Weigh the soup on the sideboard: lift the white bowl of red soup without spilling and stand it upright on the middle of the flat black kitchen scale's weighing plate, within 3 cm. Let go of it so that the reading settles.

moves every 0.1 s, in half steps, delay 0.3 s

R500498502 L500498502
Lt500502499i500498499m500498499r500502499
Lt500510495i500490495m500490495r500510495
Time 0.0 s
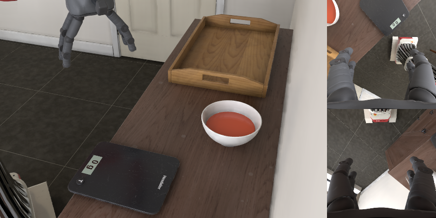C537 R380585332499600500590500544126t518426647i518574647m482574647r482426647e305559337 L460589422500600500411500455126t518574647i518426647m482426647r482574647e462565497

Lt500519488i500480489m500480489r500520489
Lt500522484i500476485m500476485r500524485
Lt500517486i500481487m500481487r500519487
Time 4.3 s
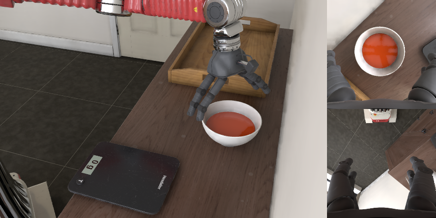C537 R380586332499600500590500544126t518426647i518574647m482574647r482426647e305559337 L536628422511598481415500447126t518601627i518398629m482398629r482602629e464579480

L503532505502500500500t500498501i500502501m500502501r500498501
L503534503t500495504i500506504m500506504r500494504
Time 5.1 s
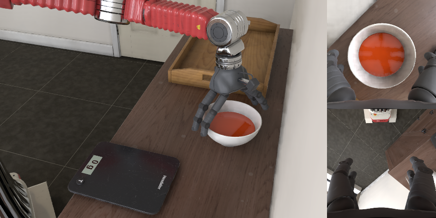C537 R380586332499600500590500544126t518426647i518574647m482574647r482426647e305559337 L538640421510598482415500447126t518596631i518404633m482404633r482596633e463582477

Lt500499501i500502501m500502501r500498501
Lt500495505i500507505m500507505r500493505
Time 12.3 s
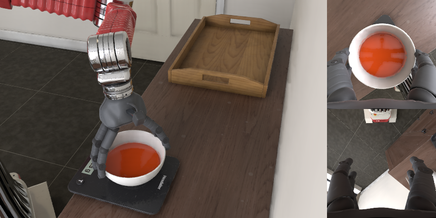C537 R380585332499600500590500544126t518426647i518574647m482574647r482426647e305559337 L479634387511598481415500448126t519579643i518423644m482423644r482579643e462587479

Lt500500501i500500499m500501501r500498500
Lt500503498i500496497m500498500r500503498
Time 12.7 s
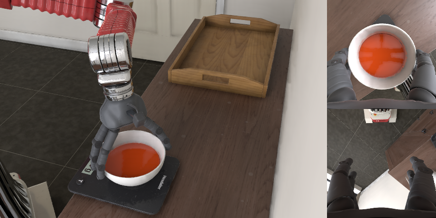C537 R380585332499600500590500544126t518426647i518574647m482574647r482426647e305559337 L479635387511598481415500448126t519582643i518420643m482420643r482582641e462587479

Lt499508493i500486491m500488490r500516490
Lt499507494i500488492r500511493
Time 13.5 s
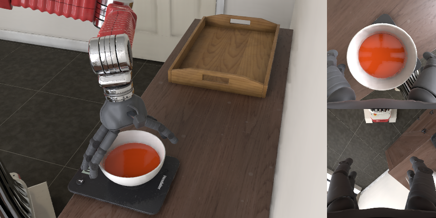C537 R380585332499600500590500544126t518426647i518574647m482574647r482426647e305559337 L479636387511598482415500448126t518595632i518402631m482406634r482601629e462588478

L492448508r500498501
L491430514r500497502
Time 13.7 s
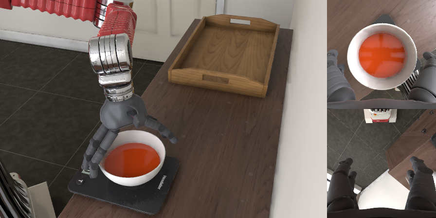C537 R380585332499600500590500544126t518426647i518574647m482574647r482426647e305559337 L479635387511598482415500448126t518595632i518403632m482405633r482599631e462588478

L488424516r500497502
L483422519
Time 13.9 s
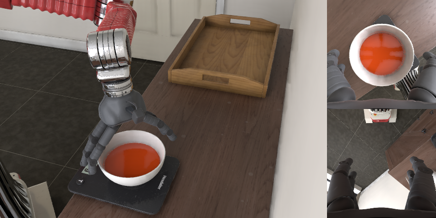C537 R380585332499600500590500544126t518426647i518574647m482574647r482426647e305559337 L478631387511598482415500448126t518595632i518404633m482405633r482599631e462587479

L480426524
L483438523r500499500
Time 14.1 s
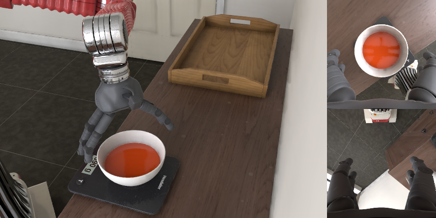C537 R380585332499600500590500544126t518426647i518574647m482574647r482426647e305559337 L477624389511598481415500448126t518595632i518405633m482405633r482597632e463584479

L488462516
L494482509
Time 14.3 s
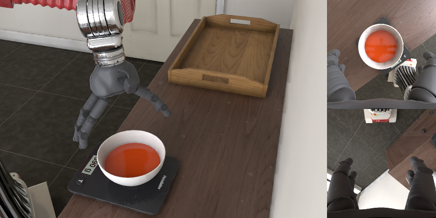C537 R380585332499600500590500544126t518426647i518574647m482574647r482426647e305559337 L475616391511598481415500448126t518595632i518405633m482405633r482596633e463582480

L497492503
hold
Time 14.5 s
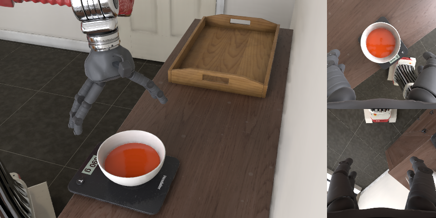C537 R380585332499600500590500544126t518426647i518574647m482574647r482426647e305559337 L473610393511598481414500448126t518595632i518405633m482405633r482595633e464579481

hold
hold
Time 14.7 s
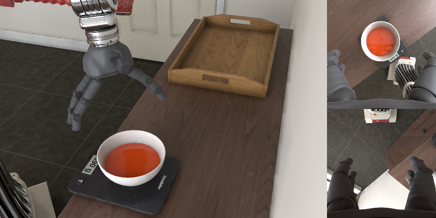C537 R380585332499600500590500544126t518426647i518574647m482574647r482426647e305559337 L473609394511598482415500448126t518595632i518405633m482405633r482595633e464578482

hold
hold
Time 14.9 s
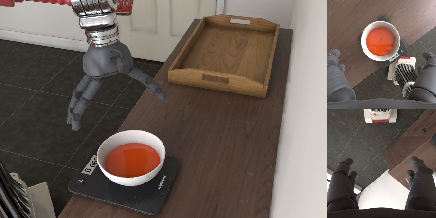C537 R380585332499600500590500544126t518426647i518574647m482574647r482426647e305559337 L473609394511598482415500448126t518595632i518405633m482405633r482595633e464578482

hold
hold
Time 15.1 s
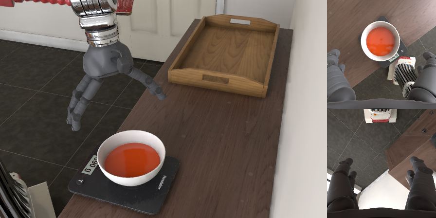C537 R380585332499600500590500544126t518426647i518574647m482574647r482426647e305559337 L473609393511598482415500448126t518595632i518405633m482405633r482595633e464578482

hold
hold
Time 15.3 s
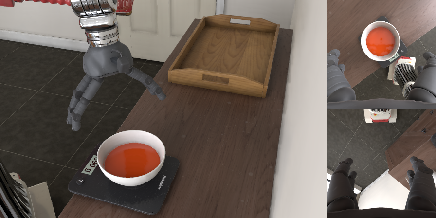C537 R380585332499600500590500544126t518426647i518574647m482574647r482426647e305559337 L473609393511598482415500448126t518595632i518405633m482405633r482595633e464578482

hold
hold
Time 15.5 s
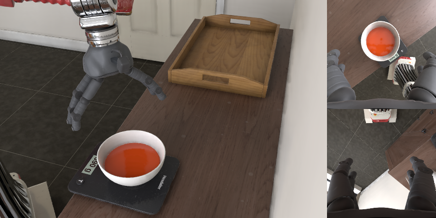C537 R380585332499600500590500544126t518426647i518574647m482574647r482426647e305559337 L473609393511598482415500448126t518595632i518405633m482405633r482595633e464578482

hold
hold
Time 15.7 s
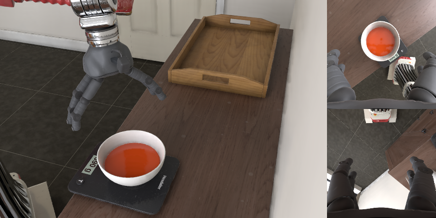C537 R380585332499600500590500544126t518426647i518574647m482574647r482426647e305559337 L473609393511598482415500448126t518595632i518405633m482405633r482595633e464578482

hold
hold
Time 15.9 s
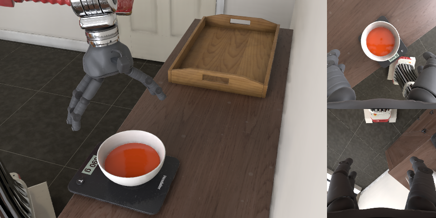C537 R380585332499600500590500544126t518426647i518574647m482574647r482426647e305559337 L473609393511598482415500448126t518595632i518405633m482405633r482595633e464578482

hold
hold
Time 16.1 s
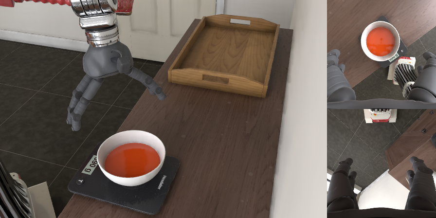C537 R380585332499600500590500544126t518426647i518574647m482574647r482426647e305559337 L473609393511598482415500448126t518595632i518405633m482405633r482595633e464578482

done
